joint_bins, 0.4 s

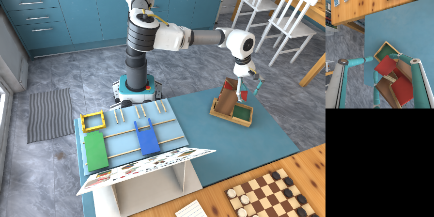R joints 40 97 -45 114 76 -58 -139, 540 -592 911, 43 -9 -90, -86 24 -44, 60, tips 0 -32 199, 37 19 202, -36 5 200. Torso joints 299. Base. Camera 47 -1192 1572, 10 61 -78, 99 -7 7

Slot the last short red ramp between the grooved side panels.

130 121 133 121 129 121 123 67 128 128 128 128 128 128 128 128 128 128 128 128 128
